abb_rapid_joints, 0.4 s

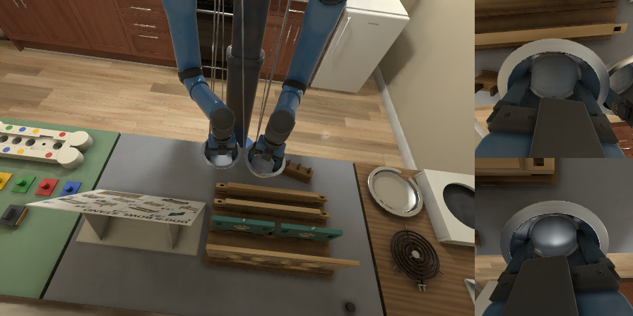R joints -32 -3 112 -1 -109 21, 358 -45 86, 0 -2 -100, 19 -98 1, 86. L joints -15 -6 121 3 -110 2, 389 120 125, 7 -7 -100, -25 -97 5, 85. Torso joints 796. Base. Camera 811 9 833, -52 1 -86, -10 99 8
T_ROB_R: MoveAbsJ [-32.1,-3.5,111.7,-0.7,-108.9,21.0], vmax, fine, tool0;
T_ROB_R: g_MoveTo 85.9;
T_ROB_L: MoveAbsJ [-15.2,-5.8,121.1,2.9,-110.4,2.2], vmax, fine, tool0;
T_ROB_L: g_MoveTo 85.4;
Set_torso [795.7];
Set_base [0.0,0.0,0.0];

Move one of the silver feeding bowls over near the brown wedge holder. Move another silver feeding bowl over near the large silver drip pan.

T_ROB_R: MoveAbsJ [-44.3,1.7,100.1,0.0,-102.1,33.5], vmax, fine, tool0;
T_ROB_R: g_MoveTo 94.0;
T_ROB_L: MoveAbsJ [2.5,-9.3,125.3,2.4,-110.4,-15.5], vmax, fine, tool0;
T_ROB_L: g_MoveTo 94.0;
Set_base [0.1,-0.1,0.0];
